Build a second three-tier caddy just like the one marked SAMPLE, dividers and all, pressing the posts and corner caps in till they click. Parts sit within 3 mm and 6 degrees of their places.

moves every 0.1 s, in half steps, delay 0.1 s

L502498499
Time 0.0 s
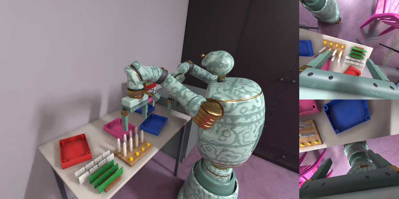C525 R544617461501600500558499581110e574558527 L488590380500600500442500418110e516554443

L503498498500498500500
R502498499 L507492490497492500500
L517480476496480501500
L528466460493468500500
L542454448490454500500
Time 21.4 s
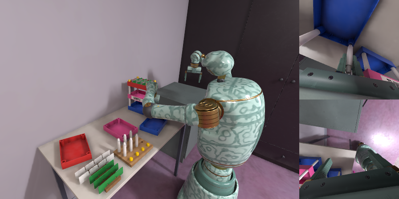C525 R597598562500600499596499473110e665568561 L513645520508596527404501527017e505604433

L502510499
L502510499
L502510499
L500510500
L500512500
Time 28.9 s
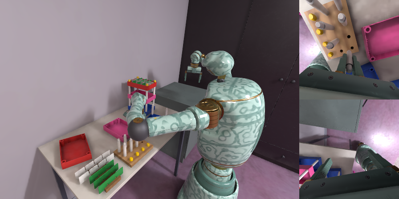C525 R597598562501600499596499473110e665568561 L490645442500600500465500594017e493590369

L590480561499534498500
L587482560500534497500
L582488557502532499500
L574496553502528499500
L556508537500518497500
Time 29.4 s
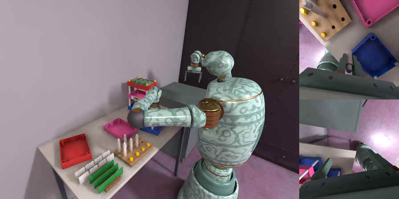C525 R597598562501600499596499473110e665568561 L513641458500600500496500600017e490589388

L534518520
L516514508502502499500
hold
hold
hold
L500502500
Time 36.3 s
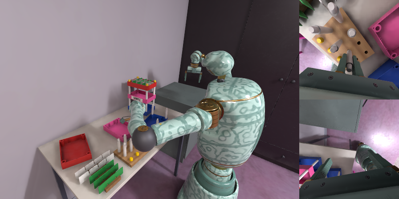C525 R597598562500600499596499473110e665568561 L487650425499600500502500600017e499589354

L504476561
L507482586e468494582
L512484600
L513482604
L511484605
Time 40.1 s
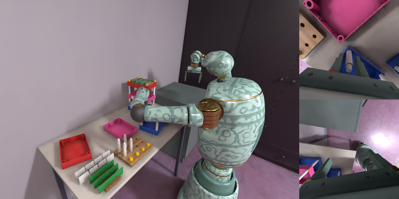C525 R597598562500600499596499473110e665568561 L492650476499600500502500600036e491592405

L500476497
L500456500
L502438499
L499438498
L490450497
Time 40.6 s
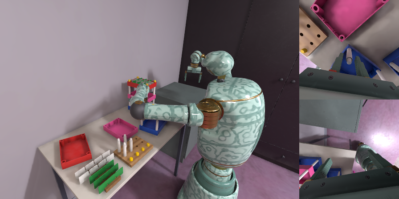C525 R597598562500600499596499473110e665568561 L492642476499600500502500600036e490587404

L469474490500506500500
L444500483500516500484
L423520474499524498500
L412530467499532498500
L412536462500536500500
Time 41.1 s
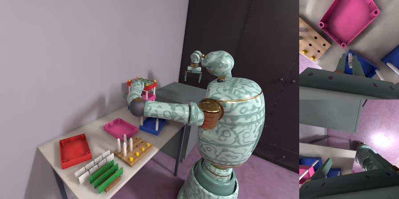C525 R597598562500600499596499473110e665568561 L480637473500600500512500599020e490583402

L412538460501536502500
L414536458501536502500
L413536457501538502500
L417534459500536500500
L422532460500532500500
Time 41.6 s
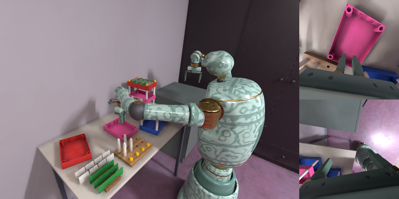C525 R597598562500600499596499473110e665568561 L456647462500600500545500589020e490586399

L437528467501522502500
L456524473500512503500
L476516483
L491506494
hold
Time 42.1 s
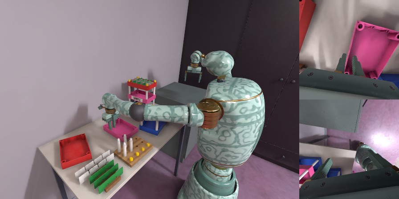C525 R597598562500600499596499473110e665568561 L441654453501600500560500580020e490589403

hold
L502500499
L502514499
L503530500500502500500
L504542502
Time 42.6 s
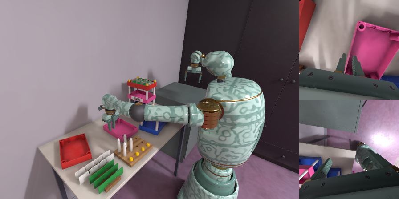C525 R597598562500600499596499473110e665568561 L441656453500600500560500580020e490590403

L503546500
L502540499
L500528500501500502500
L500514500
hold
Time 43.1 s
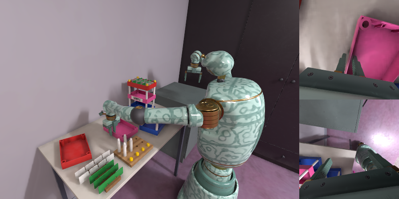C525 R597598562500600499596499473110e665568561 L441667454500600500561500579020e491596405

hold
L502498499500500500480
hold
hold
hold
hold
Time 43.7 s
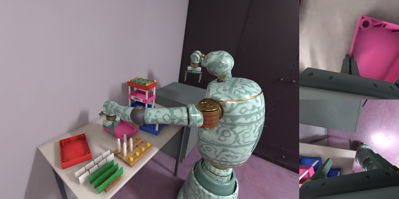C525 R597598562500600499596499473110e665568561 L441667454500600500561500579003e491596405

hold
L500480500
L502460499500502500500
L503434498502512499500
L506414498502522499500
R502498499 L509400499502528499500
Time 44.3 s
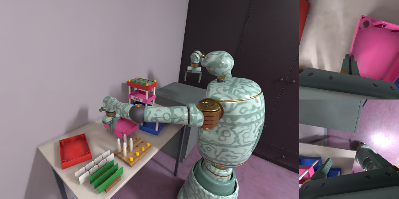C525 R597598562500600499596499473110e665568561 L441657453500600500566500575003e490592403

L515396504500534500500
L525402514499536498500
L535408524500538497500
L543422533502538499500
L555434539502538499500
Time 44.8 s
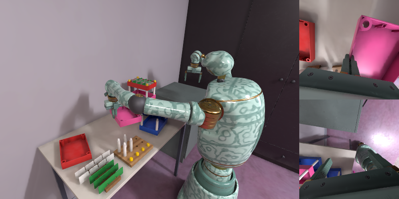C525 R597598562501600499596499473110e665568561 L447631457500600500587500550003e490577399

L564452545499536498500
L572466549499536498500
L578478550502538499500
L579486549502538499500
L581496545500536497500
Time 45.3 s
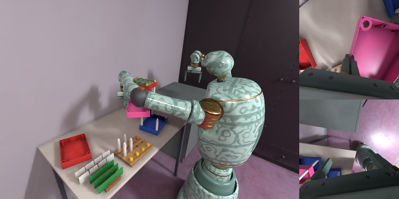C525 R597598562501600499596499473110e665568561 L465622470499600500599501516003e491569402

L585502543500536497500
L586506542500538497500
L588510540499538498500
L591514541500536500500
L592516543502536499500
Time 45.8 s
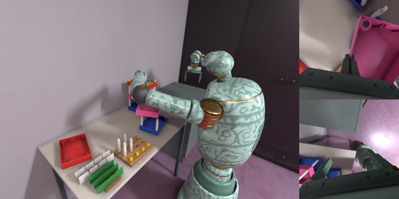C525 R597598562501600499596499473110e665568561 L488624483499600500598501481003e493568410

L587518539500534497500e510518542
L579518535499530498500
L560518529499520498500
L537516520500510497500
L517510510
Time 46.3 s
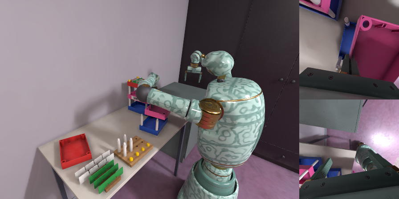C525 R597598562500600499596499473110e665568561 L507629493500600500590500456003e496572421

L506502501
hold
hold
L500498500
L497498502
L492498503
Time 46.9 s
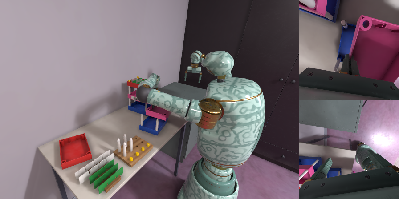C525 R597598562500600499596499473110e665568561 L509630493500600500590500456003e496573422

L491498504
L491498504
L492498503
L492498503
L492498506
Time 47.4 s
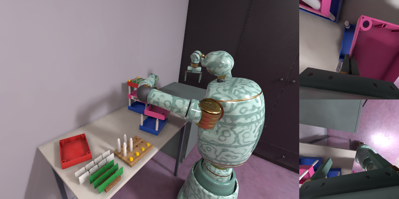C525 R597598562500600499596499473110e665568561 L506630495500600500590500456003e497573423

L492498506
L491498504
L492498503
L492498503499500498500
L491498504
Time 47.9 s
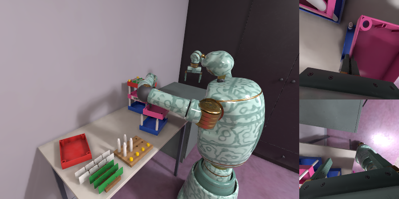C525 R597598562500600499596499473110e665568561 L503631496500600500590500456003e497573424

L492498506
L492498506
L492498503
L492498503
L491498504
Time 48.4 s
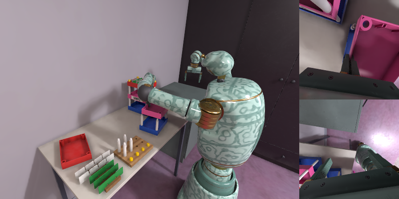C525 R597598562500600499596499473110e665568561 L501631498501600500590499456003e498573426

L491500504
L491500504
L495500503
L498504501
L500508500
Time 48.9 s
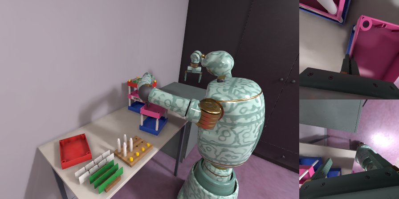C525 R597598562500600499596499473110e665568561 L498631499501600500590499456003e499573427

L499510498
L500510497
L502510499
L502510499
L502510499
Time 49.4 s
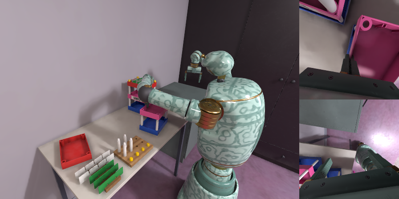C525 R597598562500600499596499473110e665568561 L498634499501600500590499456003e498575427

L502508499
L502508499
L502508499499500498500
hold
hold
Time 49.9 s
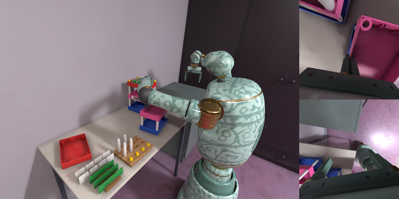C525 R597598562500600499596499473110e665568561 L498637499501600500590499456003e498577427

L500498500
hold
L502498499500500500500
L502498499
hold
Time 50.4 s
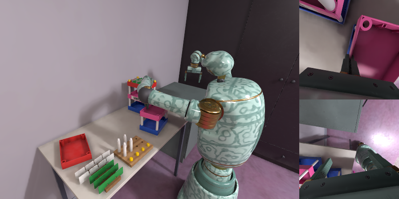C525 R597598562500600499596499473110e665568561 L498637499501600500590499456003e498577427

hold
L502500499500500500517
hold
hold
hold
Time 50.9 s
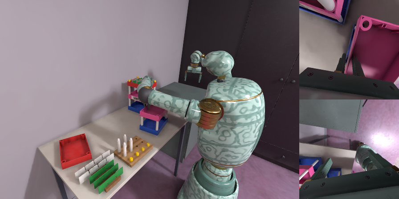C525 R597598562500600499596499473110e665568561 L498637499501600500590499456020e498577427

L499494498
L498480497
L497464495
L498452494
L496450483498500501516
L484456457497500502500
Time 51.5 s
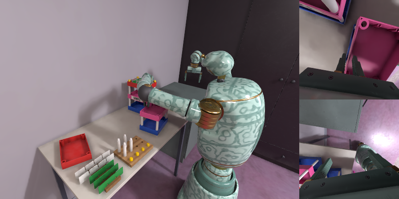C525 R597598562500600499596499473110e665568561 L497630499501600500590499456020e498573426

L472468429492500503500
L462480409491500504500
L458490397489500505500
L455500392489500505500
L454510390488500504500
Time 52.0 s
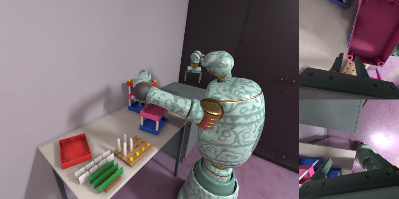C525 R597598562500600499596499473110e665568561 L490623479497600494590500456036e494565410

L455516392486500505500
L455520392487500507500
L457524395487500507500
L457526395487500507500
L456528397487500507500
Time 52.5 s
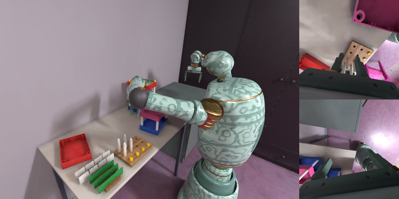C525 R597598562500600499596499473110e665568561 L478627451492598484590500456036e491565388

L459528401489500505500
L464530408489500505500
L472530419491500504500
L480526441494500502500
L487518460
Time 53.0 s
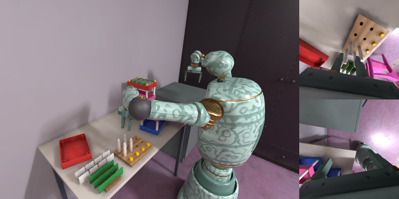C525 R597598562500600499596499473110e665568561 L467635425488596475590500456036e494568371

L493510480
L498502494498500501500
hold
hold
L505520504
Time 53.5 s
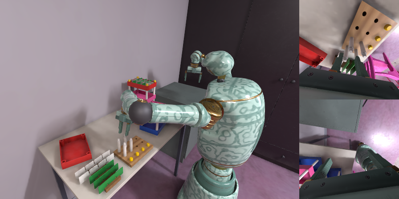C525 R597598562500600499596499473110e665568561 L465638420487596473590500456036e494569367

L507542507
L503558505
L501562502
L502552499
L502536499
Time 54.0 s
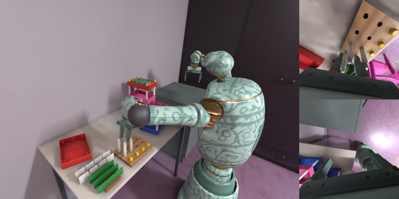C525 R597598562500600499596499473110e665568561 L466649421487595473590499456036e493574370

L500518500
hold
hold
L502498499500500500464
hold
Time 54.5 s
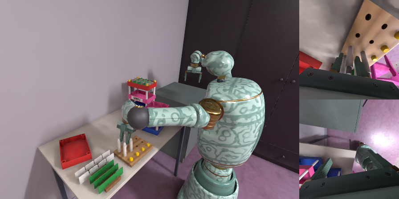C525 R597598562500600499596499473110e665568561 L466654421487595473590500456036e492577370

hold
hold
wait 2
L502482499
L503464500
L507452510501498502500
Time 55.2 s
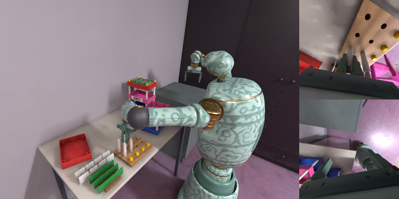C525 R597598562501600499596499473110e665568561 L466653421487595473590500456017e492576370

L513448522500494500500
L525436539500490500500
L535424549500486500500
L538420557500482500500
L540424560500480497500
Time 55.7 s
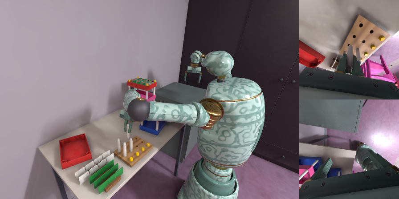C525 R597598562501600499596499473110e665568561 L471637429488596473593501462017e492568374

L543428563500480497500
L546430565500480500500
L555436567500478500500
L561444572500478500500
L566454576500478500500
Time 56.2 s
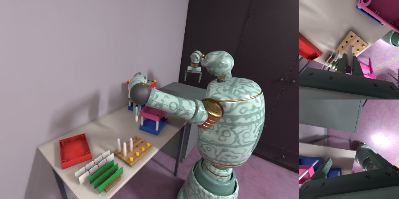C525 R597598562501600499596499473110e665568561 L484617446494596471598500481017e493558390

L569462576502478499500
L572472577503478500500
L573480575501478502500
L577488573500480500500
L578494572502480499500e522518575
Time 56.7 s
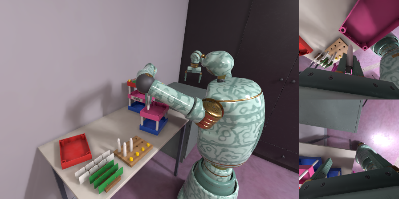C525 R597598562501600499596499473110e665568561 L503608467500596471600501502017e498554411

L578502572502480499500
L579508573502478499500
L581512572503480500500
L579514569503482500500
L573516564502482499500
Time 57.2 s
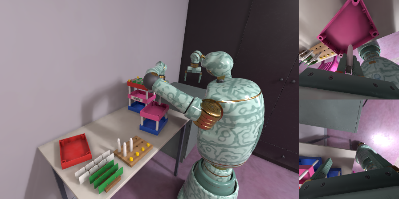C525 R597598562500600499596499473110e665569561 L524609487506596472598501521017e506559433

L563518558502484499500
L547518545
L529518531503496500500
L513512515
hold
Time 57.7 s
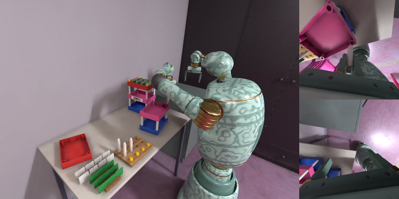C525 R598598562500600499596499473110e665569561 L540613501509596473595500532017e516564447

hold
hold
hold
L496502501497500500500
L494506502
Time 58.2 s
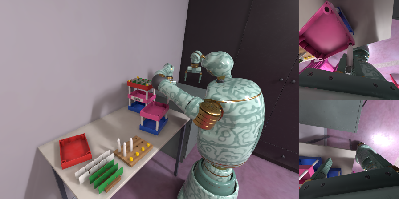C525 R597598562500600499596499473110e665569561 L540614501509596473595500532017e516565447

L497508502
L500510500
L499510498
L499510498
L502510499
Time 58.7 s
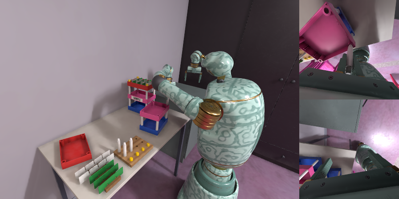C525 R597598562500600499596499473110e665569561 L539616502509596473595500532017e516566448

L499514498
L499518498
L500494500
hold
hold
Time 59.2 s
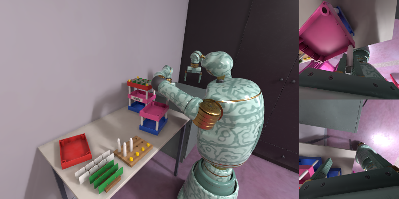C525 R597598562501600499596499473110e665569561 L539617502510596472595500532017e516567448

hold
hold
hold
L500488497
L500478497
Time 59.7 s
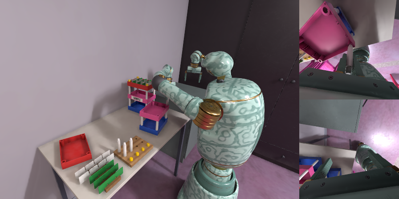C525 R597598562500600499596499473110e665569561 L539616502509596472595500532017e516566448

hold
L502494499
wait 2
L500502500
L500506500497500500500
L501508502
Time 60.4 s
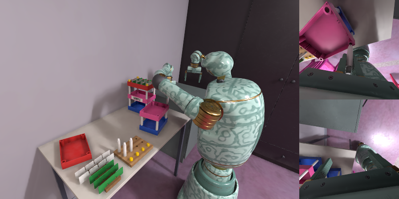C525 R597598562500600499596499473110e665569561 L539614502509596472595500532017e517564448

L501510502
L502510499
L500510497
L499510498
L499510498
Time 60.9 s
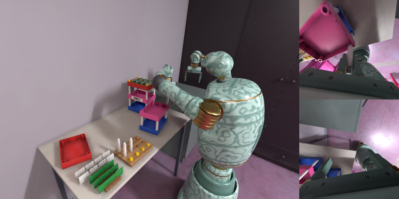C525 R597598562500600499596499473110e665569561 L539617502510595471595500532017e517566448

L500510497
L500510497
L499510498
L500510500
L499510498
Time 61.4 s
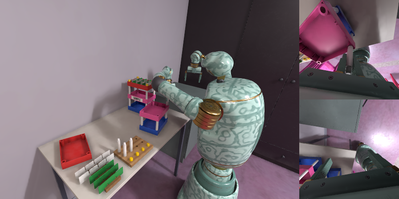C525 R597598562500600499596499473110e665569561 L539620502510595471595500532017e516568448

L499508498
hold
hold
L500500500500500500500
hold
hold
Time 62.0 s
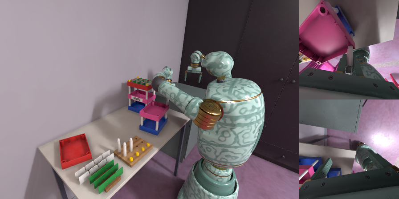C525 R597598562500600499596499473110e665569561 L539620502510595472595500533017e516568448

hold
L499500498500500500519
hold
hold
hold
